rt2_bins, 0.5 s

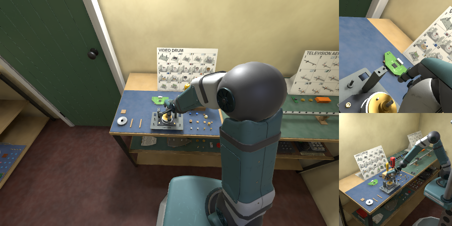R 482 284 90, -3 12 -99, 92 38 2, 72, tips 16 -12 123, 15 106 123, 6 44 74. Base. Head 10 53. Camera 13 186 729, 59 11 -80, 18 -98 0

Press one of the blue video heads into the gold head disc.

0 129 104 147 133 126 115 127 127 142 129 128 116 130 128 128 128 128 128 128 128 128
